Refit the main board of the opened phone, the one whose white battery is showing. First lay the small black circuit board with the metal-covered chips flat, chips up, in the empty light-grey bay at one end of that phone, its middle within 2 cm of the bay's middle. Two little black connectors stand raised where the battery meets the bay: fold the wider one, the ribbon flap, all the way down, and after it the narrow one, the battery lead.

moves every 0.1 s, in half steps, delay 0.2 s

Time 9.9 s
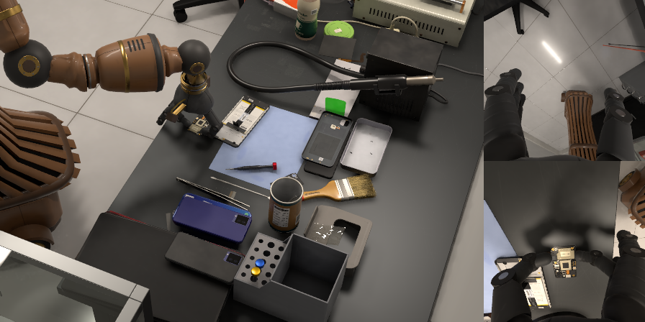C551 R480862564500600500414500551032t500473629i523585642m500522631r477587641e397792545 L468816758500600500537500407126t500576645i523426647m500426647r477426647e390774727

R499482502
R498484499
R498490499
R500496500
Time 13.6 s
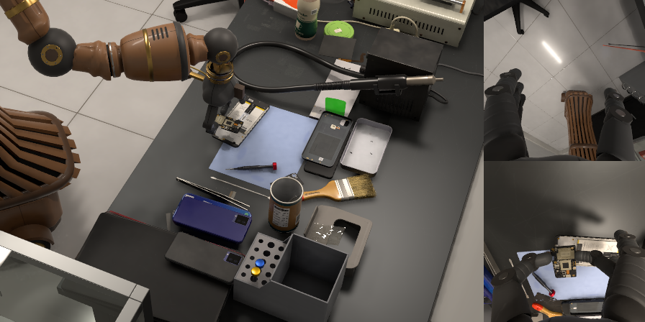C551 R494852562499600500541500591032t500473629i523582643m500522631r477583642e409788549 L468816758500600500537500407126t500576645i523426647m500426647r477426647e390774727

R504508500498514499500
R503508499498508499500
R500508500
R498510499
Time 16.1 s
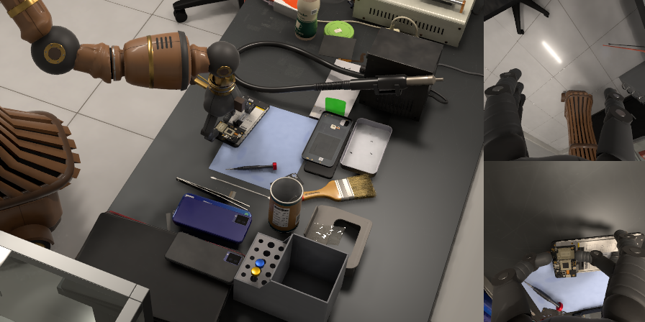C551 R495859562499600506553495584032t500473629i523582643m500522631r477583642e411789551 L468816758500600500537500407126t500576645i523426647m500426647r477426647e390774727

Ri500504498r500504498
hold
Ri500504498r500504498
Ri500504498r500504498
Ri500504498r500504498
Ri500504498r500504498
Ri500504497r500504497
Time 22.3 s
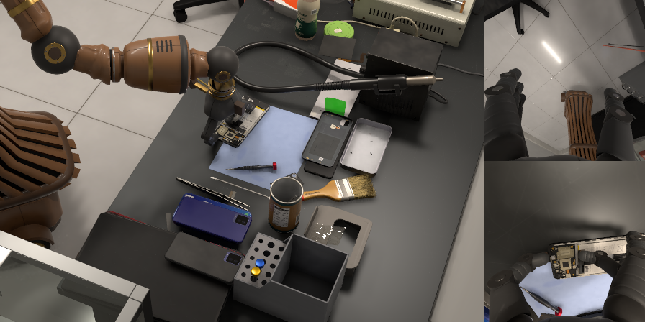C551 R496862562501600508553493584044t500468629i523596634m500529631r477597634e410789552 L468816758500600500537500407126t500576645i523426647m500426647r477426647e390774727

Rt500502500r500502498
Ri500501499r500502498
Ri500504496r500503497
Ri500504496
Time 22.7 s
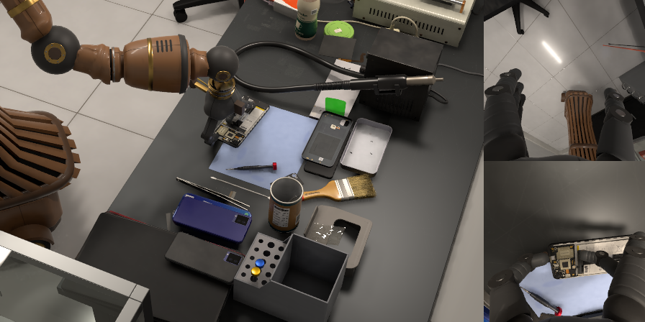C551 R496861562501600508553493584044t500468629i523599632m500530631r477600631e410789552 L468816758500600500537500407126t500576645i523426647m500426647r477426647e390774727

Ri500504496
Ri500502498
R500496500
R502492501498500499500
R503490503
R502490505
R505490504498498499500
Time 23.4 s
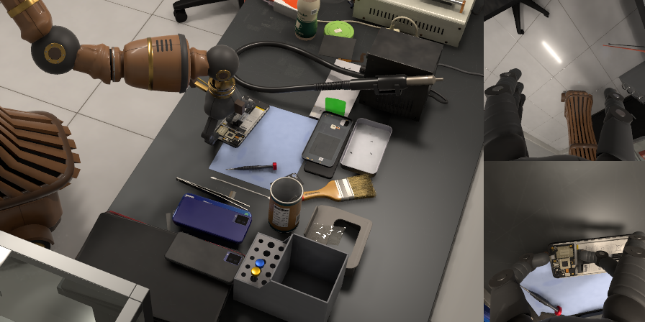C551 R496861562501600507553494584043t500469629i523599632m500530631r477600631e410789552 L468816758500600500537500407126t500576645i523426647m500426647r477426647e390774727

R507492503
R510494502498500499500
R509496499498500499500
R510496496
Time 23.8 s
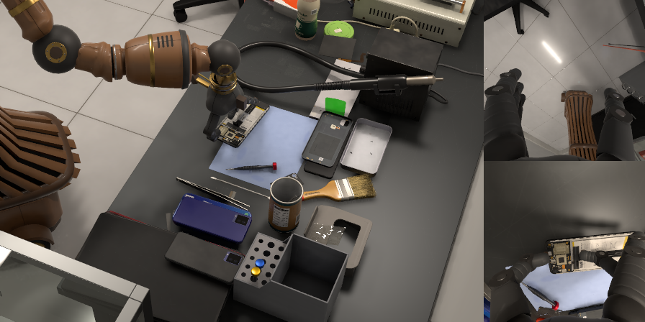C551 R497859563501600506553494585043t500469629i523599632m500530631r477600631e411789553 L468816758500600500537500407126t500576645i523426647m500426647r477426647e390774727

R511496494
R509498493498500499500
R506500492
R503498493
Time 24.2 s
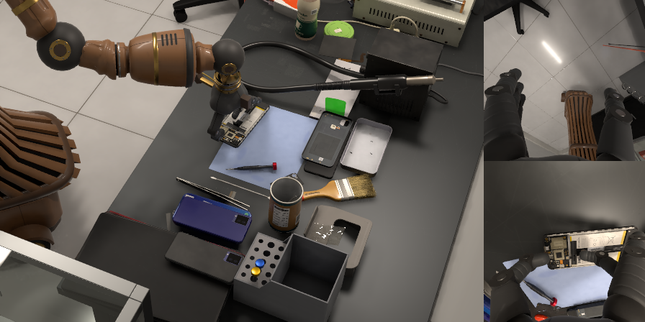C551 R499858563502600505553495585043t500469629i523599632m500530631r477600631e413788554 L468816758500600500537500407126t500576645i523426647m500426647r477426647e390774727

hold
hold
hold
R497500497
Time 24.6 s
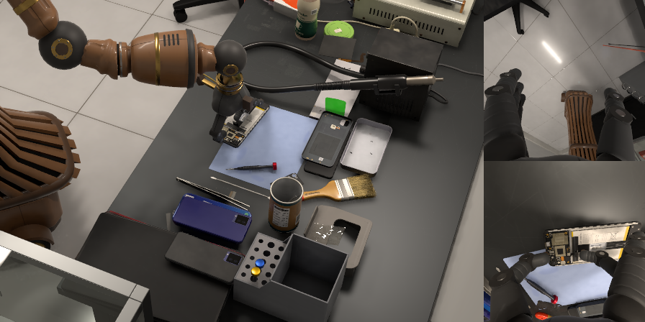C551 R500858561502600504553495585043t500469629i523599632m500530631r477600631e414788554 L468816758500600500537500407126t500576645i523426647m500426647r477426647e390774727

R496498494
R497498492
R497500492
R496502494
R496502494
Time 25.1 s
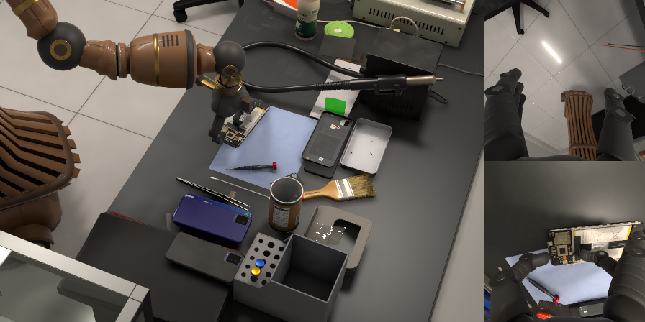C551 R500858560502600504553495585043t500469629i523599632m500530631r477600631e414788553 L468816758500600500537500407126t500576645i523426647m500426647r477426647e390774727

R496502494
R496502494
R495504496
R495504496
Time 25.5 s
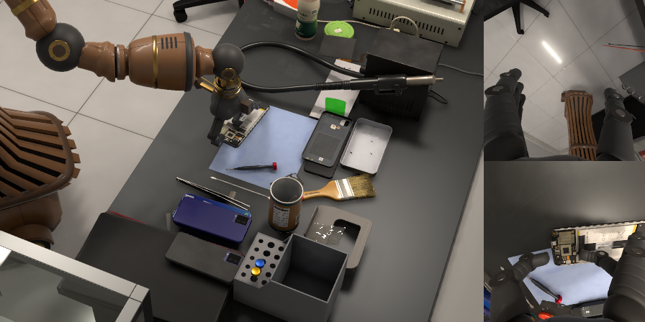C551 R499859559502600504553495585043t500469629i523599632m500530631r477600631e413787552 L468816758500600500537500407126t500576645i523426647m500426647r477426647e390774727

R498504495
R498504495
hold
R498504499
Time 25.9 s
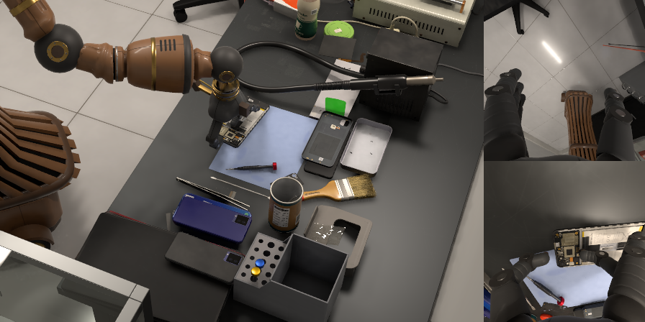C551 R498860558502600504553495585043t500469629i523599632m500530631r477600631e412788551 L468816758500600500537500407126t500576645i523426647m500426647r477426647e390774727

R498504499
hold
R500502500
R500502500
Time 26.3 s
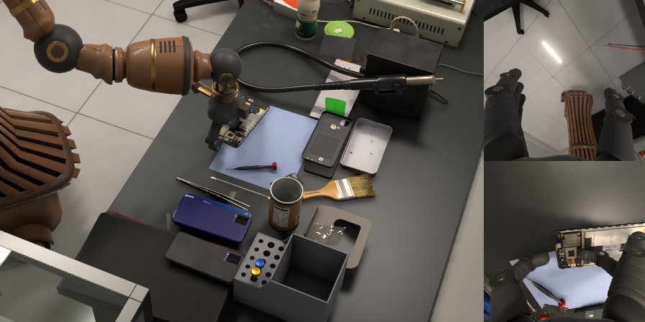C551 R498861557502600504553495585043t500469629i523599632m500530631r477600631e412788551 L468816758500600500537500407126t500576645i523426647m500426647r477426647e390774727

R500502500
hold
hold
hold
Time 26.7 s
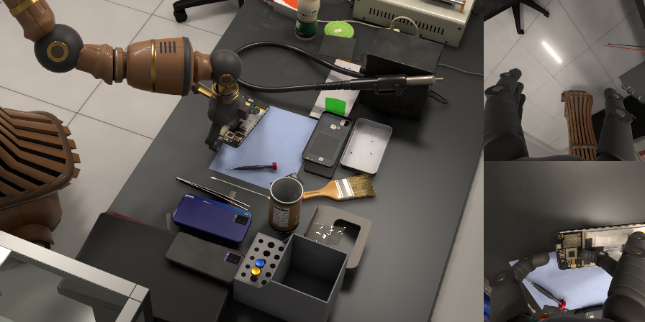C551 R498861557502600504553495585043t500469629i523599632m500530631r477600631e412788552 L468816758500600500537500407126t500576645i523426647m500426647r477426647e390774727

R498500499
hold
hold
hold
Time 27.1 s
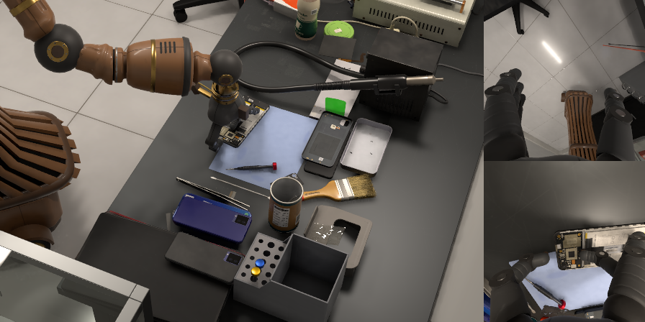C551 R498861557502600504553495585043t500469629i523599632m500530631r477600631e412788552 L468816758500600500537500407126t500576645i523426647m500426647r477426647e390774727

hold
hold
hold
hold
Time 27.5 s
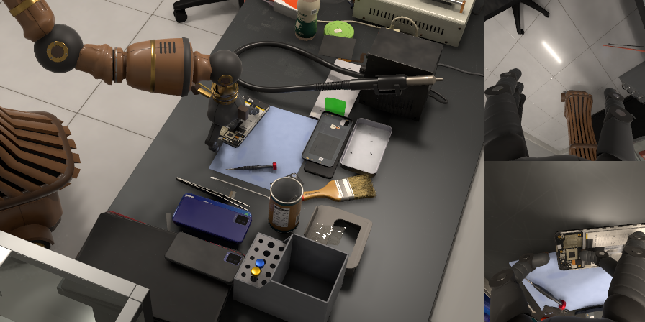C551 R498861557502600504553495585043t500469629i523599632m500530631r477600631e412788551 L468816758500600500537500407126t500576645i523426647m500426647r477426647e390774727

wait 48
R500500500
R500502500
hold
hold
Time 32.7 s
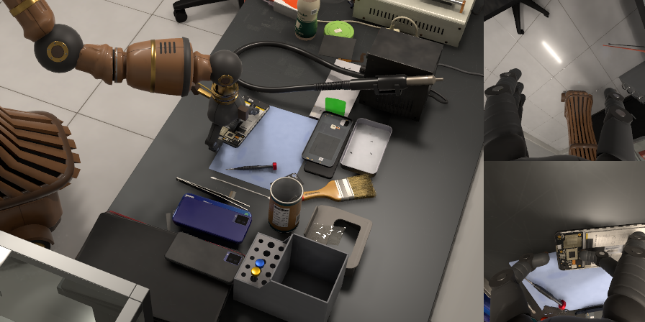C551 R498862557502600504553495585043t500469629i523599632m500530631r477600631e412788552 L468816758500600500537500407126t500576645i523426647m500426647r477426647e390774727

R500502500
hold
hold
R500498500
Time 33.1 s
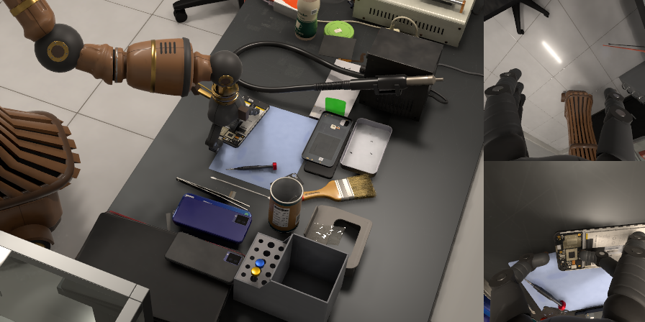C551 R498862557502600504553495585043t500469629i523599632m500529630r477600631e412788552 L468816758500600500537500407126t500576645i523426647m500426647r477426647e390774727

R500496500
R499494502
R501492503
R505492504
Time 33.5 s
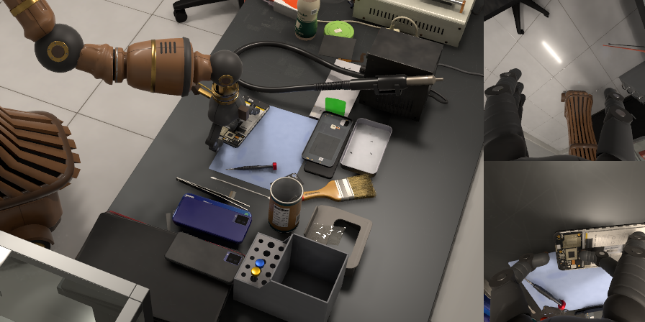C551 R498862557502600504553495585043t500469629i523599632m500529631r477600631e412788552 L468816758500600500537500407126t500576645i523426647m500426647r477426647e390774727

R507492503
R508496501
R509498499
R509500495
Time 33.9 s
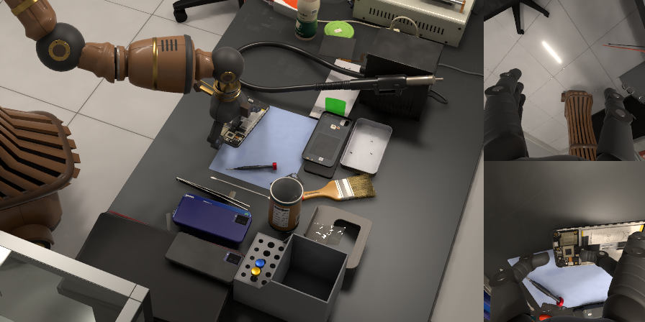C551 R499860558502600504553495585043t500469629i523599632m500530631r477600631e413788552 L468816758500600500537500407126t500576645i523426647m500426647r477426647e390774727

R509500493
R509498495
R504500495
R502500494
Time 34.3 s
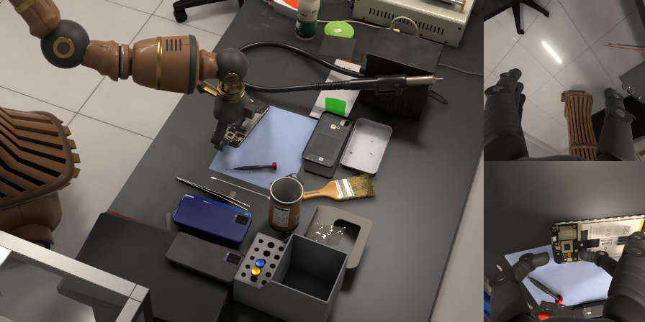C551 R501860557502600504553495585043t500469629i523599632m500530631r477600631e415787553 L468816758500600500537500407126t500576645i523426647m500426647r477426647e390774727

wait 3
R500500500
hold
hold
R498500499
R496500498
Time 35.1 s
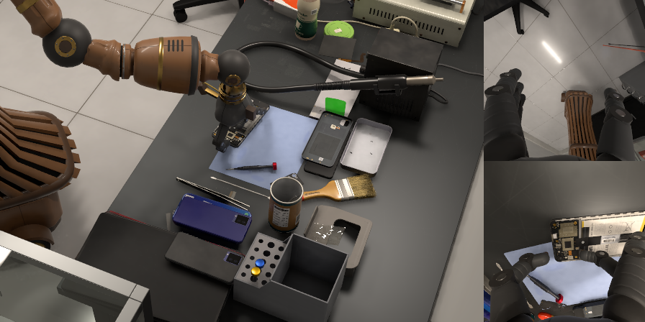C551 R502860556502600504553495585043t500469629i523599632m500530631r477600631e416786554 L468816758500600500537500407126t500576645i523426647m500426647r477426647e390774727

R497500497
R499500497
R499502497
hold
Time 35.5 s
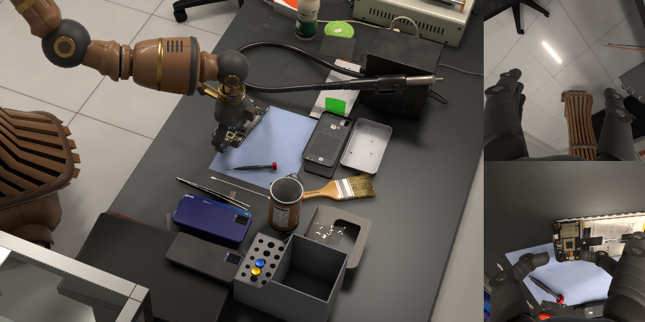C551 R502861556502600504553495585043t500469629i523599632m500530631r477600631e416786553 L468816758500600500537500407126t500576645i523426647m500426647r477426647e390774727

R498500499
R498500499
R499502497
hold
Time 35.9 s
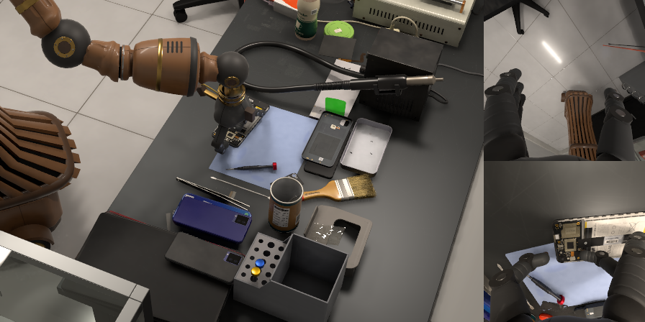C551 R501861555502600504553495585043t500469629i523599632m500530631r477600631e416786553 L468816758500600500537500407126t500576645i523426647m500426647r477426647e390774727

R500500500
R500500500
hold
R498500499
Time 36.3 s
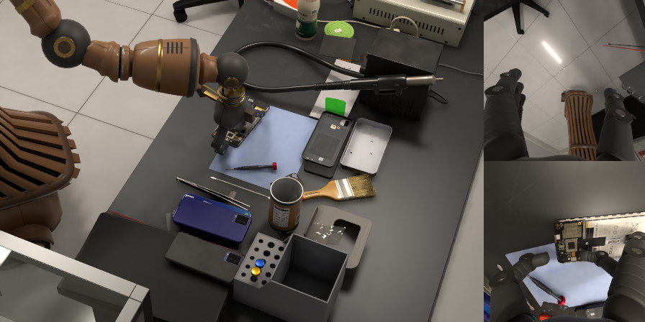C551 R501861555502600504553495585043t500469629i523599632m500530631r477600631e416786553 L468816758500600500537500407126t500576645i523426647m500426647r477426647e390774727

hold
hold
hold
R500500500
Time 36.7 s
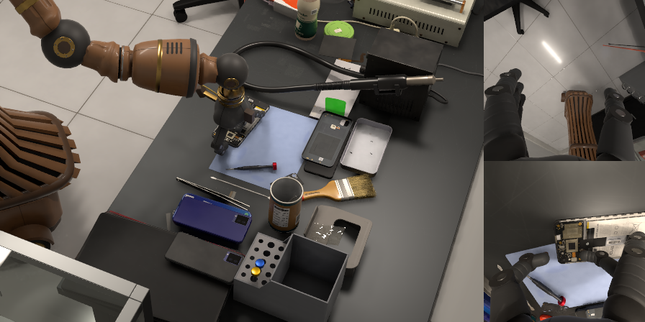C551 R501862555502600504553495585043t500469629i523599632m500530631r477600631e416786553 L468816758500600500537500407126t500576645i523426647m500426647r477426647e390774727

hold
R499500502
hold
R500502500
R500502500
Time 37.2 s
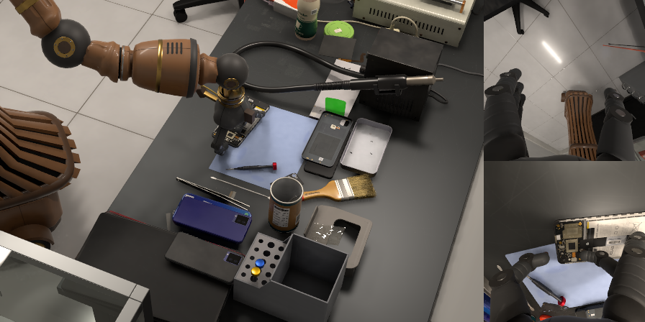C551 R501862555502600504553495585043t500469629i523599632m500530631r477600631e416786553 L468816758500600500537500407126t500576645i523426647m500426647r477426647e390774727

hold
hold
hold
hold
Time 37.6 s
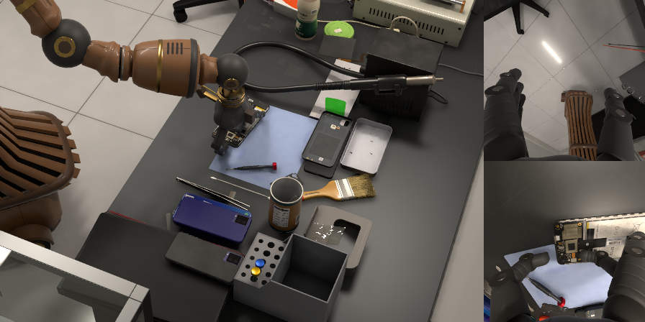C551 R501862555502600504553495585043t500469629i523599632m500530631r477600631e416786554 L468816758500600500537500407126t500576645i523426647m500426647r477426647e390774727

hold
hold
hold
hold
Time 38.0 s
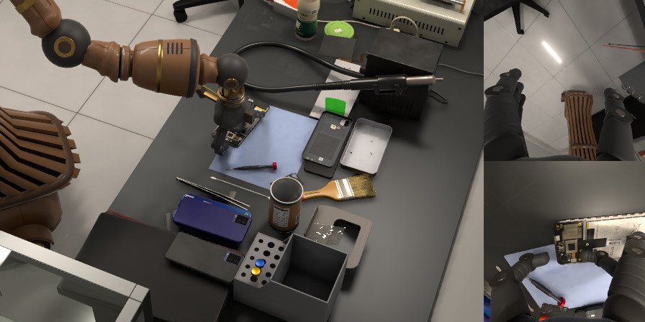C551 R501862555502600504553495585043t500469629i523599632m500530631r477600631e416786554 L468816758500600500537500407126t500576645i523426647m500426647r477426647e390774727

hold
hold
R500500500
hold
hold
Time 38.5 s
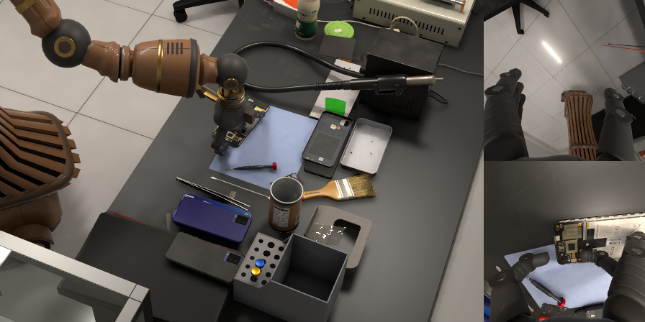C551 R501862555502600504553495585043t500469629i523599632m500530631r477600631e416786554 L468816758500600500537500407126t500576645i523426647m500426647r477426647e390774727

hold
hold
hold
hold
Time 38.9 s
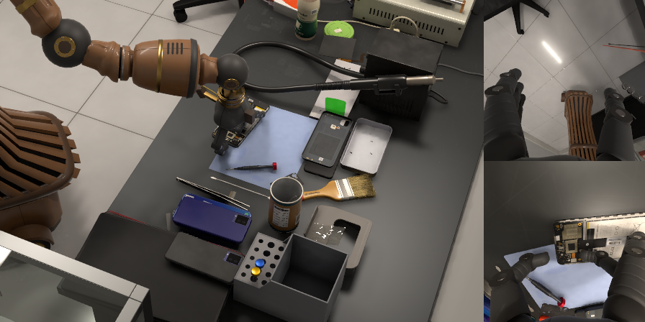C551 R501862555502600504553495585043t500469629i523599632m500530631r477600631e416786554 L468816758500600500537500407126t500576645i523426647m500426647r477426647e390774727

hold
hold
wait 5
R498498499
R498496499
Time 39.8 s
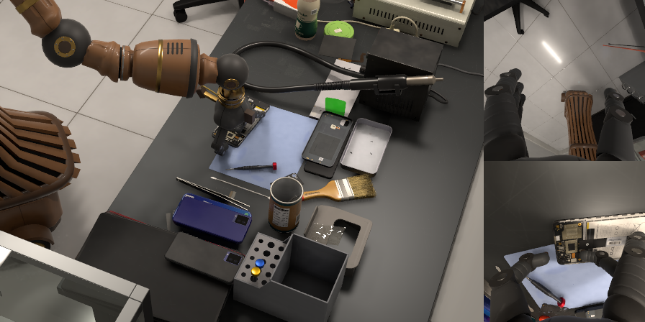C551 R501862555502600504553495585043t500469629i523599632m500530631r477600631e416786554 L468816758500600500537500407126t500576645i523426647m500426647r477426647e390774727

R500494500
R500492500
R500492500
R500492500
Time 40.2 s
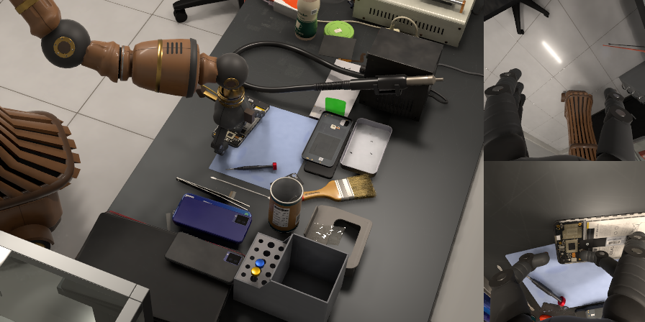C551 R501861555502600504553495585043t500469629i523599632m500530631r477600631e416786553 L468816758500600500537500407126t500576645i523426647m500426647r477426647e390774727

R500490500
R500488500
R498490499
R498492499
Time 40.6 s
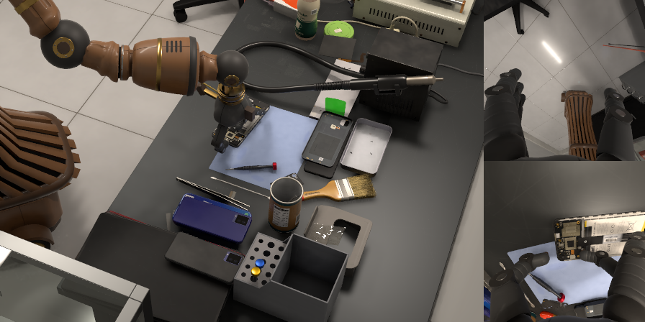C551 R501860555502600504553495585043t500469629i523599632m500530631r477600631e416786553 L468816758500600500537500407126t500576645i523426647m500426647r477426647e390774727

hold
hold
hold
hold
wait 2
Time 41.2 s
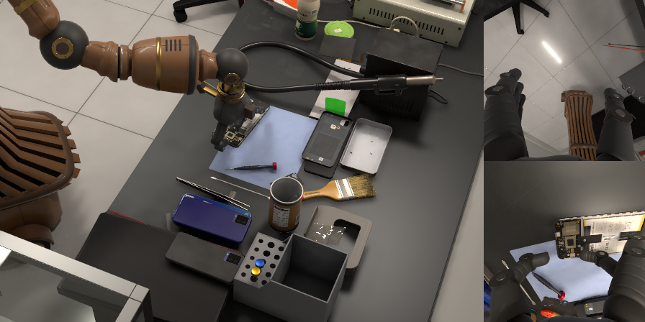C551 R501858555502600504553495585043t500469629i523599632m500530631r477600631e415786552 L468816758500600500537500407126t500576645i523426647m500426647r477426647e390774727

R496500498
R494500498
R489502495
R485502494
R485504494
R484506496
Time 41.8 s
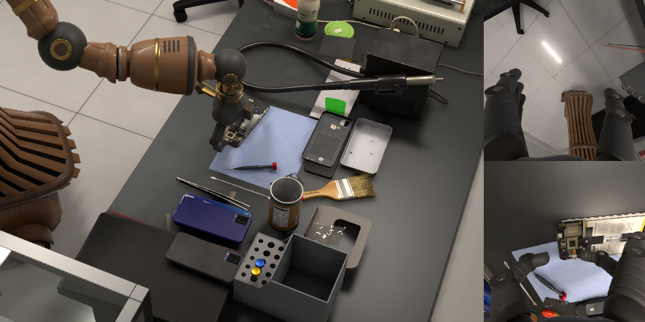C551 R500859555502600504553495585043t500469629i523599632m500530631r477600631e414786551 L468816758500600500537500407126t500576645i523426647m500426647r477426647e390774727

R486506497
R489506495
R494506498
R496506498
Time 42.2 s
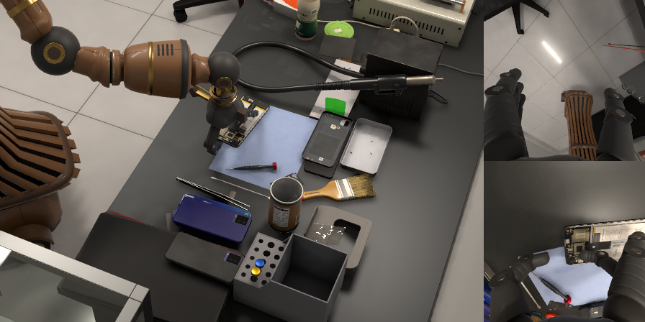C551 R497860554502600504553495585043t500469629i523599632m500530631r477600631e411787548 L468816758500600500537500407126t500576645i523426647m500426647r477426647e390774727

R498504499
R500504500
hold
R500502500
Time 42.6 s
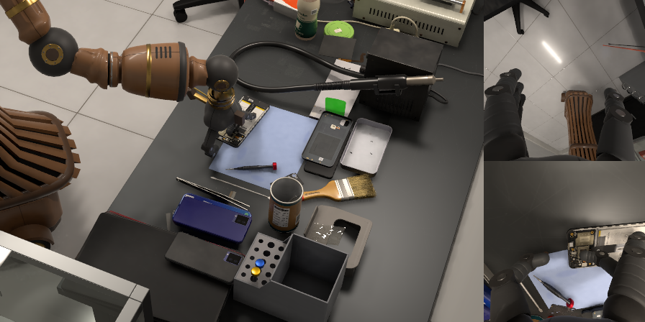C551 R496861553502600504553495585043t500469629i523599632m500530631r477600631e410787548 L468816758500600500537500407126t500576645i523426647m500426647r477426647e390774727

hold
R500502500
hold
R499502502
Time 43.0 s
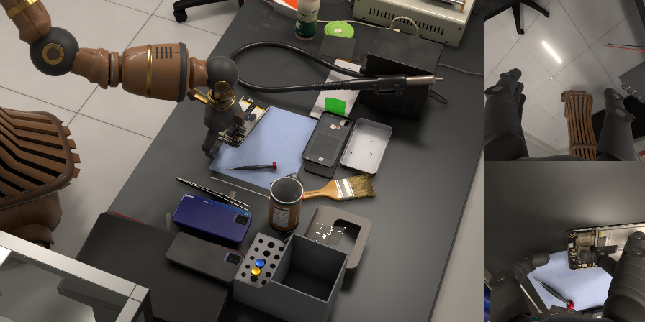C551 R496862553502600504553495585043t500469629i523599632m500530631r477600631e411787548 L468816758500600500537500407126t500576645i523426647m500426647r477426647e390774727

hold
R498502499
hold
hold
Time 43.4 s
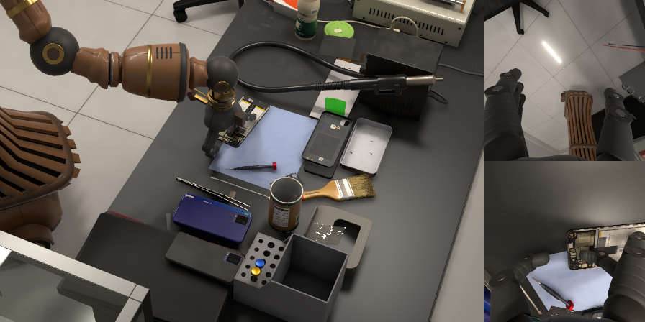C551 R496862553502600504553495585043t500469629i523599632m500529630r477600631e411787549 L468816758500600500537500407126t500576645i523426647m500426647r477426647e390774727

hold
R500498500
R500496500
R500494500
R499492502
R500492504
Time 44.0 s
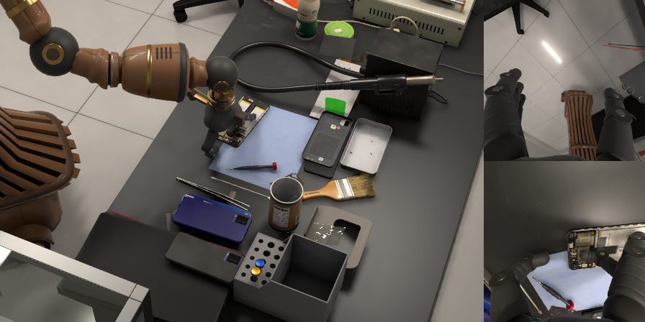C551 R496862553502600504553495585043t500469629i523599632m500530631r477600631e410787548 L468816758500600500537500407126t500576645i523426647m500426647r477426647e390774727

R502492505
R505494509
R506496511
R505498513
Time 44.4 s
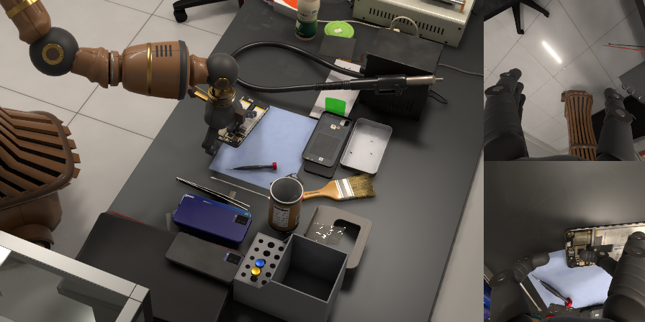C551 R496861554502600504553495585043t500469629i523599632m500530631r477600631e411787548 L468816758500600500537500407126t500576645i523426647m500426647r477426647e390774727

R505498513
R503500510
R502502505
hold
